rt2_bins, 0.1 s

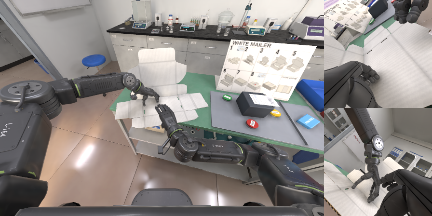R 444 9 854, 66 28 -70, 64 28 71, 81, tips 13 -11 103, 18 89 104, 4 90 105, -11 90 102, -24 87 86. L 580 66 814, 1 0 -100, -37 93 -1, 66, tips 12 0 105, 18 -79 105, 3 -79 105, -10 -80 102, -23 -78 91. Base. Head 0 48. Camera 129 0 1271, 67 0 -74, 0 -100 0

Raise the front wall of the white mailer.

0 128 131 122 131 122 127 0 128 128 128 128 128 128 128 128 128 128 128 128 128 128 128 128 128 128 128 128 128 49 128 128 128 128 128 128 128 128 128 128 128 128 128 128 128 128 128 128 128 128
